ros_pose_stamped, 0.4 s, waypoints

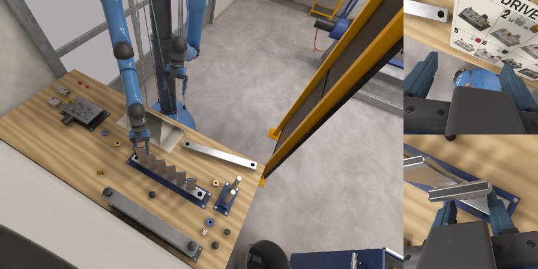R 727 -42 947, 53 5 -85, 9 -100 0, 47. L 452 115 1134, 36 -10 -93, -29 -96 -1, 94. Base. Camera 1206 180 1884, -54 8 -84, 2 100 9
right_pose: {position: {x: 0.7267, y: -0.0418, z: 0.9475}, orientation: {x: -0.960, y: -0.045, z: -0.274, w: 0.014}}
right_gripper: {position: 0.0470}
left_pose: {position: {x: 0.4521, y: 0.1153, z: 1.1342}, orientation: {x: 0.971, y: -0.145, z: 0.190, w: 0.021}}
left_gripper: {position: 0.0940}
base: {forward: 0.0000, left: 0.0000, turn_left: 0.000}

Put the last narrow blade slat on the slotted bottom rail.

right_pose: {position: {x: 0.7278, y: -0.0420, z: 0.9329}, orientation: {x: -0.960, y: -0.045, z: -0.275, w: 0.014}}
right_gripper: {position: 0.0340}
left_pose: {position: {x: 0.4522, y: 0.1151, z: 1.1341}, orientation: {x: 0.971, y: -0.145, z: 0.190, w: 0.021}}
base: {forward: 0.0000, left: 0.0002, turn_left: 0.000}
